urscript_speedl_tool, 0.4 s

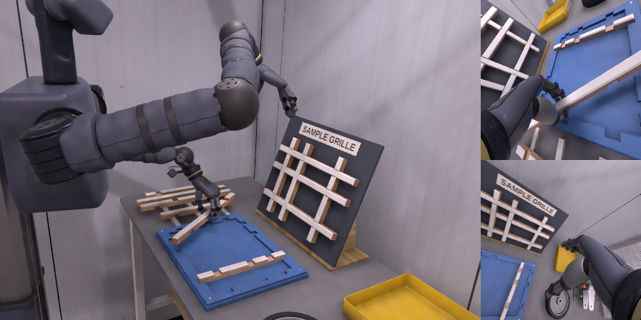R 83 220 1036, 0 100 0, 97 0 26, 96, tips 15 -12 123, 21 106 124, 4 106 125, -13 107 122, -28 104 102. L -98 646 1269, 0 100 0, -90 0 43, 17, tips 15 -31 124, 24 -62 126, 6 -63 125, -10 -43 56, -22 -42 51. Camera 712, 1 33 95, 100 -3 0

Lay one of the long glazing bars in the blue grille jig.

speedl(in_tool([0.000, 0.000, 0.000, 0.00, 0.00, 0.00]), a=5) # right
rq_move(0) # right
set_thumb([0.000, 0.000, 0.000]) # right
set_index([0.000, 0.000, 0.000]) # right
set_middle([0.000, 0.000, 0.000]) # right
set_ring([0.000, 0.000, 0.000]) # right
set_little([0.000, 0.000, 0.000]) # right
speedl(in_tool([0.085, -0.112, -0.001, 0.01, -0.01, -0.86]), a=5) # left
rq_move(249) # left
set_thumb([0.000, 0.000, 0.000]) # left
set_index([0.000, 0.000, 0.000]) # left
set_middle([0.000, 0.000, 0.000]) # left
set_ring([0.000, 0.000, 0.000]) # left
set_little([0.000, 0.000, 0.000]) # left
